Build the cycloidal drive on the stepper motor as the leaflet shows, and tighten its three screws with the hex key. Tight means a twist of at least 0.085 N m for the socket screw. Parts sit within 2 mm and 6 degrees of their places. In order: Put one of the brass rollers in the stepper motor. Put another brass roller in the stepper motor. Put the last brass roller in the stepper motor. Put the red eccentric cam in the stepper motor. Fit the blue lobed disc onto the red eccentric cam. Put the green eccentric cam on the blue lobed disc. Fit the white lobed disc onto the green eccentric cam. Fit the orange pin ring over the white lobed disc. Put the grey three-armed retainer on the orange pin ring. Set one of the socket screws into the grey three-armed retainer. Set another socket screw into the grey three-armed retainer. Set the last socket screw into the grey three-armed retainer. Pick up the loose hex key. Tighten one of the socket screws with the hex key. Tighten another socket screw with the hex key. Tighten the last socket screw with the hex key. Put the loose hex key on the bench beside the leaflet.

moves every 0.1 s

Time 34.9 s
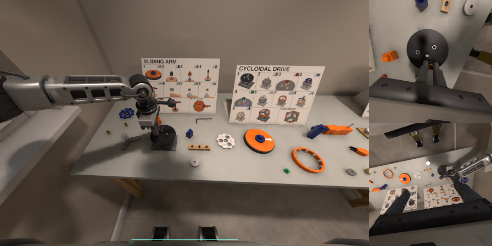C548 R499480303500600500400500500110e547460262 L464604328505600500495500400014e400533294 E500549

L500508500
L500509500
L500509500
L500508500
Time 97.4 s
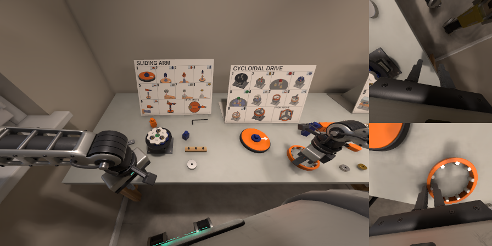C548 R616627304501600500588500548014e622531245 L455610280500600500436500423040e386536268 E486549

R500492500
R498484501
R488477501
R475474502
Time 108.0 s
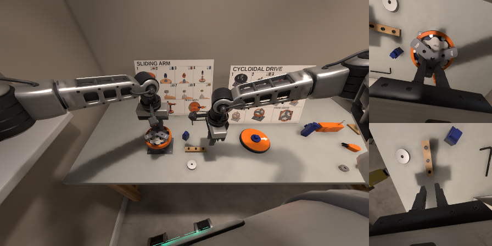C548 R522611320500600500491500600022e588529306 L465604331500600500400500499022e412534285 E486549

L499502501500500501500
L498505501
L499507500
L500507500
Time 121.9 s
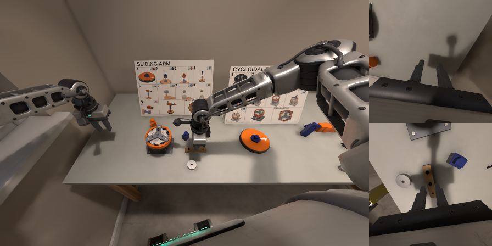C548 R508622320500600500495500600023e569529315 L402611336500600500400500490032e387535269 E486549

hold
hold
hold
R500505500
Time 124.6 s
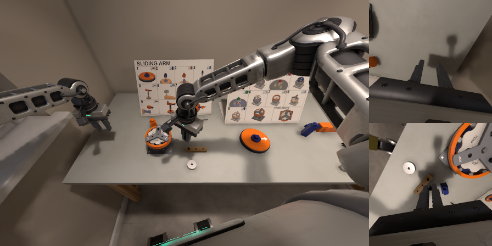C548 R494606321501600500415500552009e559519317 L402610336500600500400500490032e387535268 E486549

R465476503500449500500e472491502
R463481502500448500500e470495501
R461486502500448500500e467499500
R458491503500449500500
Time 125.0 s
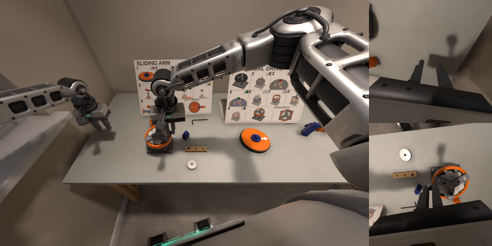C548 R478597322500600501403501477009e546516317 L402610336500600500400500491032e387535268 E486549

R458496503500449500500
R461502503500449500500
R467507502500452500500
R481513501500462501500
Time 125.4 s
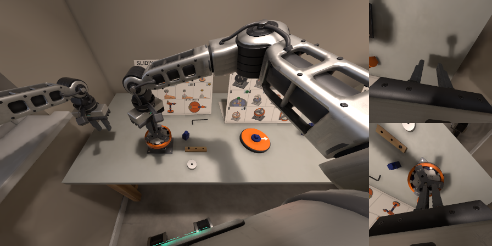C548 R461597323501600500445500417009e530522316 L402610336500600500400500491032e387535268 E486549

R494516501500474501500
R500511501500486500500
hold
hold
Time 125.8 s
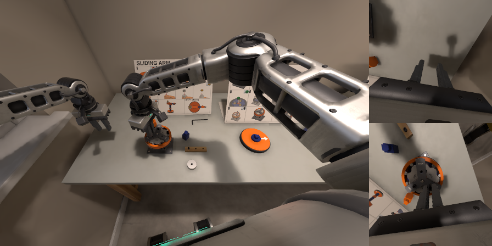C548 R460601323500600500467500406009e528525316 L402610336500600500400500490032e387535268 E486549

hold
R501503500
R501506500500499501500
R501508499
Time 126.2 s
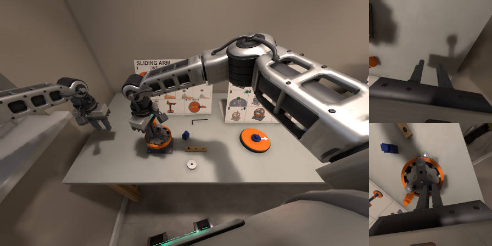C548 R460603323500600500468500405009e529526316 L402610336500600500400500490032e387535268 E486549

R501507500500500500500
R500505500
hold
hold
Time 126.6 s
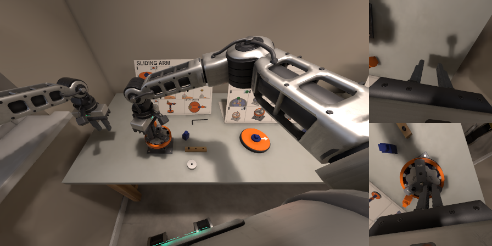C548 R460604323500600500468500405009e528527316 L402610336500600500400500490032e387535268 E486549

R500501500500523500500
R500501500500546500500e497494499
R499501500500554500500
R499501500500555500500
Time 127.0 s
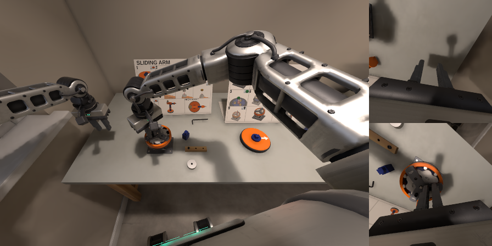C548 R460604323500600500424500435009e528524316 L402609336500600500400500491032e387535268 E486549

R499501500500555500500
R499501500500555500500
R500501500500555500500
R500501500500555500500
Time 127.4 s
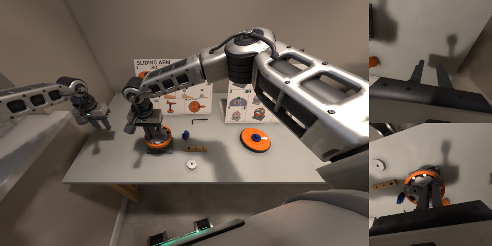C548 R460604323500600500400500503009e527523315 L402609336500600500400500491032e387535268 E486549

R500501500500555500500
R500501500500555500500
R500501501500555500500
R500501501500555500500
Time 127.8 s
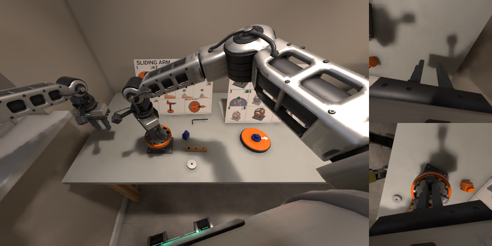C548 R460604323500600500443500582009e526522315 L402609336500600500400500490032e387535268 E486549

R500501501500555500500e498494499
R500501500500555500500
R501501500500555500500
R501501500500554500500
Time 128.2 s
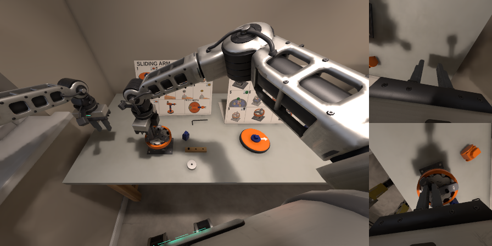C548 R459605323500600500522500598009e525521315 L402611336500600500400500490032e387535269 E486549

R501501500500554500500
R501501500500555500500e496493498
R501501500499555500500
R501501500499555500500
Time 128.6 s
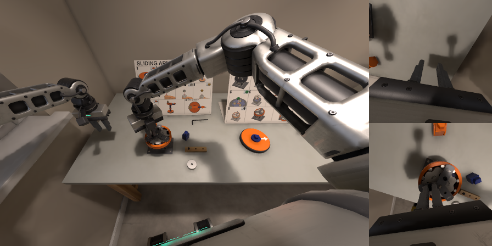C548 R460605324499600500587500550009e524518314 L402610336500600500400500491032e387535269 E486549

R501501499500555500500
R501501499500555500500
R501501499499555500500e494492497
R501501499499554500500
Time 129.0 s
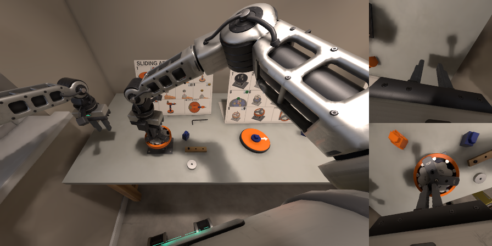C548 R460605324499600500595501470009e523515313 L402610336500600500400500491032e387535268 E486549

R500501499499554499500
R500501499499555499500
R500501499500555500500
R500501499500551500500
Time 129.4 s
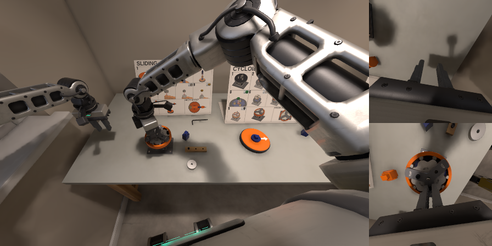C548 R460605324500600500542500409009e520512311 L402610336500600500400500490032e387535268 E486549

R500501499500532500500
R500501499500511500500
hold
hold
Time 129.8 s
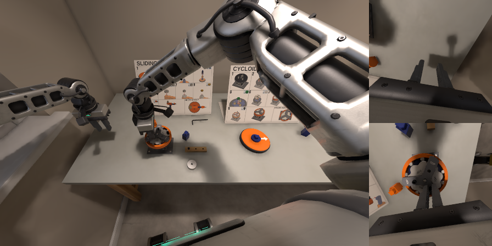C548 R460605323500600500515500401009e519510311 L402610336500600500400500490032e387535268 E486549

R500501500500499500510
R500501500500499500508
hold
hold
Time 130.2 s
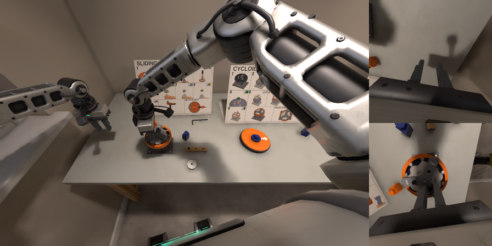C548 R460605323500600500515500401017e519510311 L402610336500600500400500491032e387535268 E486549

hold
hold
R500492500500497500500
R502485500500491500500
R513482499500477500500
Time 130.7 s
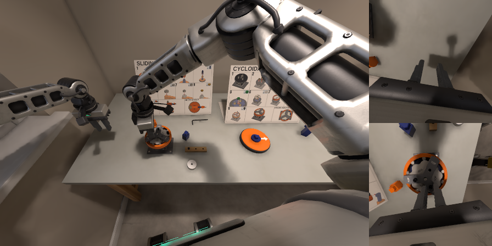C548 R461602323500600500522501402017e521508311 L402610336500600500400500490032e387535268 E486549

R528484498500463500503
R543491497500454500500
R554500496500450499500
R558505495500449499500
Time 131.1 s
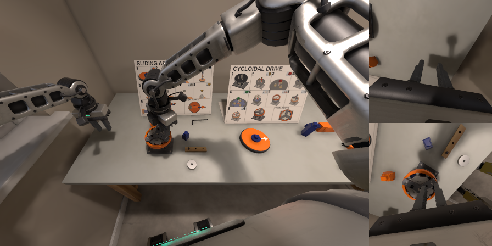C548 R478598322500600501576501435020e538504314 L402610336500600500400500490032e387535268 E486549

R556508495500449500503e556507504
R544517496499448500500e548523505
R532529498500449499500e532531505
R518540499500452499500e514534505
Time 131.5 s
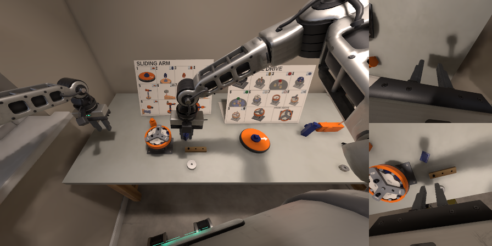C548 R497606320499600500600500507023e558512316 L402610336500600500400500490032e387535268 E486549

R506544499500457499500e503537505
R501536500500468500500e496530504
R500523500500479500500e496517502
R500511500501489500500
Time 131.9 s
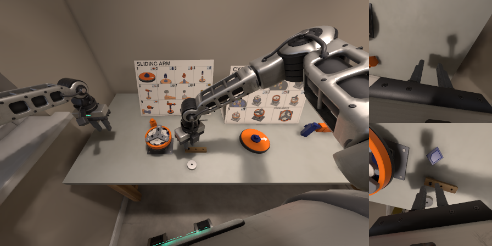C548 R499621320500600500584500554023e558524317 L402610336500600500400500490032e387535268 E486549

R500504500
hold
hold
R500505500
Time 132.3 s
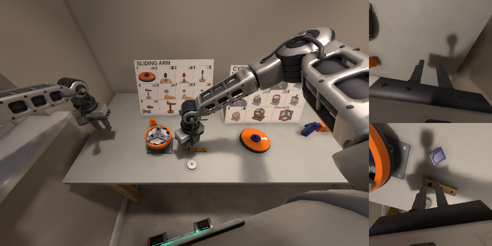C548 R499622320500600500582500557023e558524318 L402610336500600500400500491032e387535268 E486549

R499509500e501511501
R500511500499500500500e501514500
R500510500e504514499
R500506500e503509499
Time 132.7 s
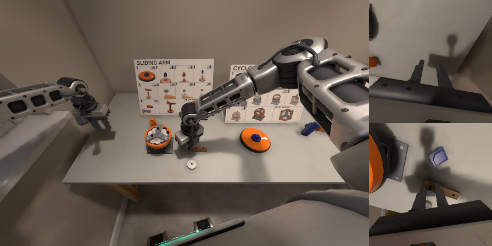C548 R499626320500600499582500557023e558530317 L402610336500600500400500490032e387535268 E486549

Re500501500
hold
R500499500500500500477
hold
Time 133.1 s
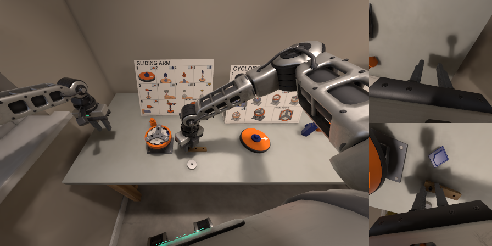C548 R499626320500600500582500557012e558530317 L402610336500600500400500491032e387535268 E486549

hold
hold
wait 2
R500498500
R500495500
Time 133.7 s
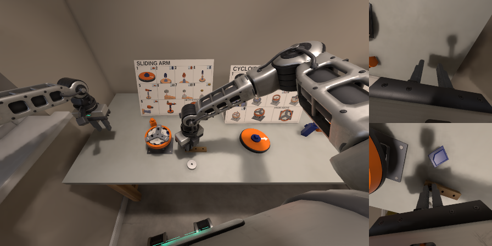C548 R499626320500600500582500557009e558530317 L402610336500600500400500490032e387535268 E486549

R500492500500499500500
R500491500500497500500
R500489501500487500500
R500487500500475500500
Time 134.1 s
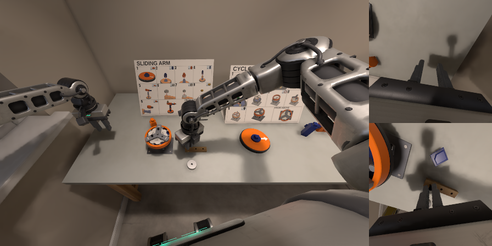C548 R499622320500600500577500564009e559527317 L402610336500600500400500490032e387535268 E486549

R500483500500463500500
R499478500500455500500
R498477500500451500500
R496479500500450500500e499485499
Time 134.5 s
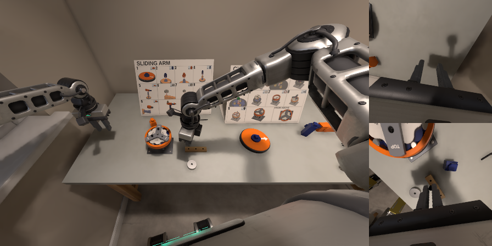C548 R499613320500600500524500597009e561522317 L402610336500600500400500491032e387535268 E486549

R492482501500450500500e493488500
R487484501500450500500e490492501
R483487502500450500500e489494501
R481489502500450500500
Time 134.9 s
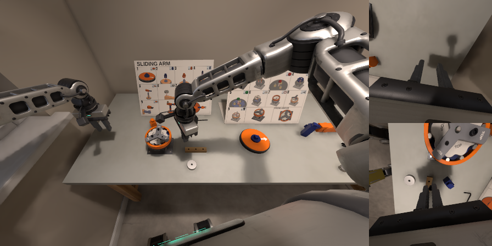C548 R494606321500600500450500587009e557518317 L402610336500600500400500491032e387535269 E486549

R479489502500450500500
R478489503500450500500
R478491502500450500500
R478491502500450500500
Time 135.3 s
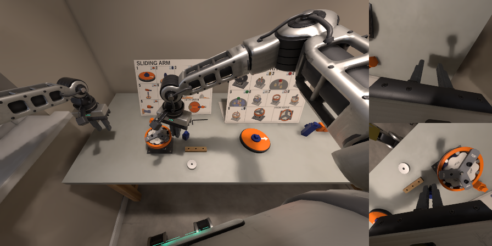C548 R484601322500600500404500529009e550518318 L402610336500600500400500491032e387535268 E486549

R479490502500450500500e482498500
R479490503500450500500
R479490503501450501500
R480494502500451501500
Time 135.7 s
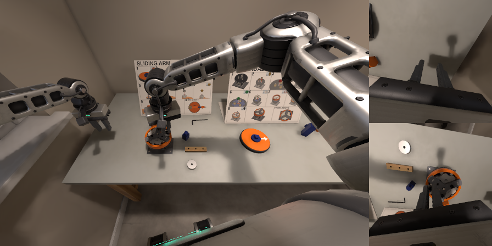C548 R475597323500600500410500456009e543518318 L402610336500600500400500490032e387535268 E486549

R486502502500451500500
R492510501501453500500
R496512500501463500500
R499510500500475500500
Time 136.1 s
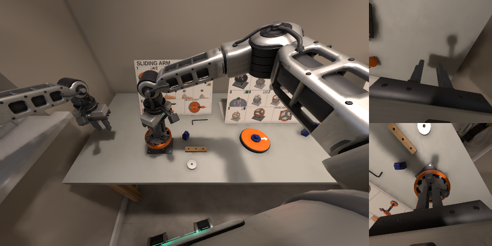C548 R471600323500600500457500410009e539522318 L402610336500600500400500491032e387535268 E486549

R500506500500487500500
hold
hold
R500503500500500500500
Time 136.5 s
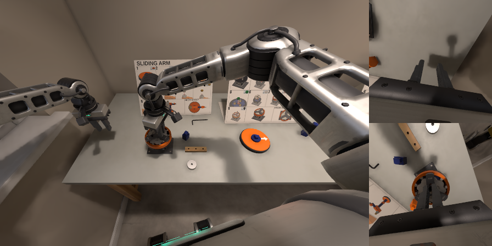C548 R471601323500600500468500405009e539523318 L402610336500600500400500491032e387535268 E486549

R501506500
R501508500499499500500
R500508500
hold
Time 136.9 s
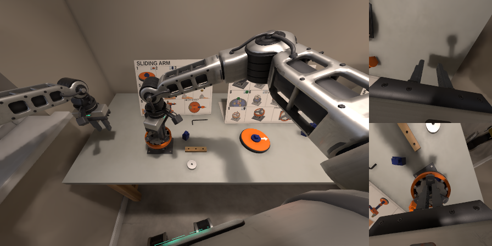C548 R471604323500600499469499405009e538525318 L402610336500600500400500490032e387535268 E486549

R500501500
hold
hold
R500501500500523499500e496495499
R500501500500546499500
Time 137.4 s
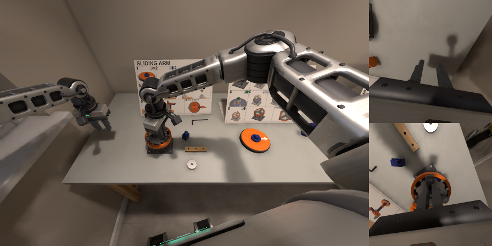C548 R471604323500600499456500410009e538524318 L402610336500600500400500491032e387535268 E486549

R500501500500555500500
R500501500500555500500
R500501500500555500500
R500501500500555500500
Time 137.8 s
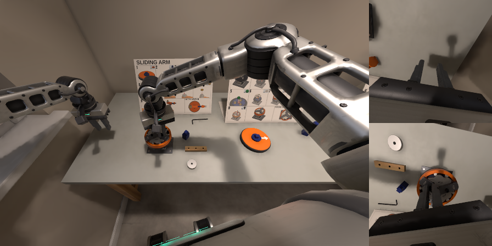C548 R471603323500600500404500471009e537522318 L402609336500600500400500491032e387534268 E486549

R500501500500555500500
R500501500500555499500
R500501500500555499500e496494499
R500501500500555500500
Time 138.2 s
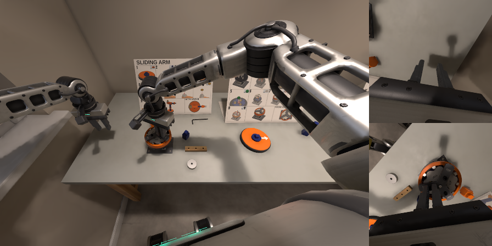C548 R470604323500600499414501551009e537521317 L402609336500600500400500490032e387535268 E486549

R500501500500555500500
R500501501500555500500
R500501501500554500500
R500501500500554499500
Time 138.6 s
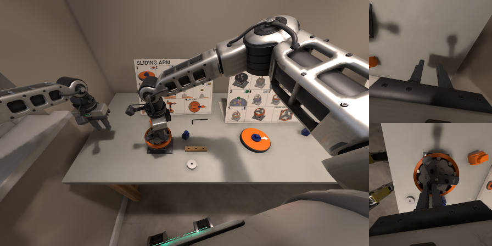C548 R470604323500600499479500598009e536519317 L402609336500600500400500490032e387535268 E486549

R500501500500555499500
R500501500500555500500e496493499
R501501500501555500500
R501501500500554499500
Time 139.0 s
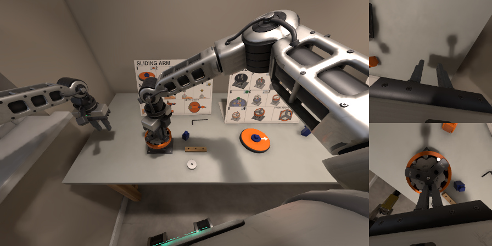C548 R470605324500600500558500581009e535518317 L402610336500600500400500490032e387535268 E486549

R501501500500554499500
R501501500500555500500
R501501500500555500500
R501501500500555500500e494493498
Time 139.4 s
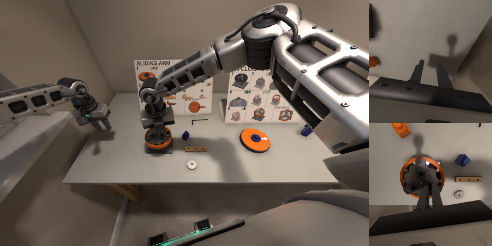C548 R470605324500600500599500513009e534516316 L402610336500600500400500490032e387535268 E486549

R501501500500555499500
R501501500500554499500
R501501500500554500500
R500501500500555500500
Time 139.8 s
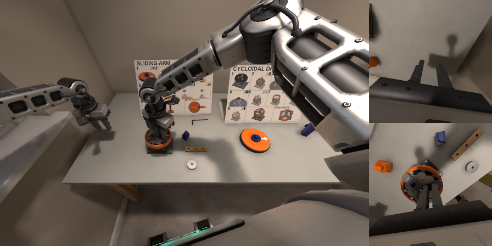C548 R471605324500600500577500436009e532512315 L402610336500600500400500491032e387535269 E486549

R500501500500555500500e491490496
R500501500500551500500
R500501500500532500500
hold
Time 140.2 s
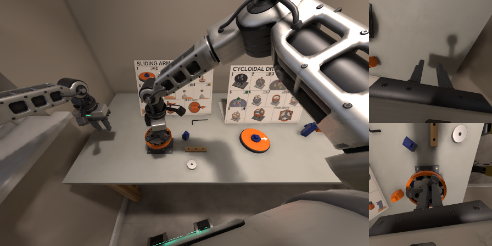C548 R471605324500600500518500402009e529509314 L402610336500600500400500490032e387535269 E486549

hold
L500500500
R500501500500500500510
R500501500500500500508
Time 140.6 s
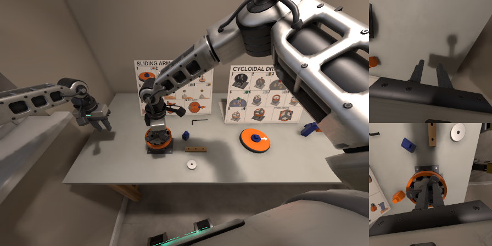C548 R471605323500600500517500401017e529508314 L402610336500600500400500491032e387535269 E486549

hold
hold
hold
hold
R500492500
